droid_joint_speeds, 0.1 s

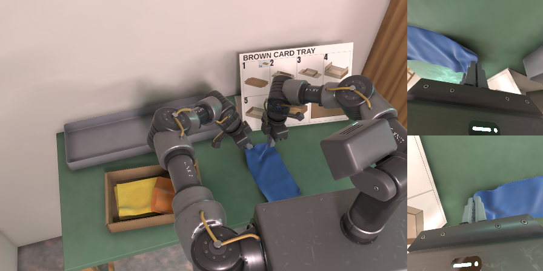R joints 89 -5 -123 54 -61 20 53, 607 -50 32, -4 3 -100, -98 -19 3, 4. L joints 85 13 -113 70 -41 16 73, 606 35 42, 1 -45 -89, 99 16 -7, 2. Torso joints 800. Base. Camera -204 322 1203, 60 -9 -79, -18 -98 -2

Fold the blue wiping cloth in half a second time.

[0.15, 0.30, 0.22, 0.45, -0.04, -0.07, 0.09, 0.95, 0.13, 0.05, 0.03, 0.25, -0.17, -0.07, 0.10, 1.00, 0.000, 0.000, 0.000, 0.00]
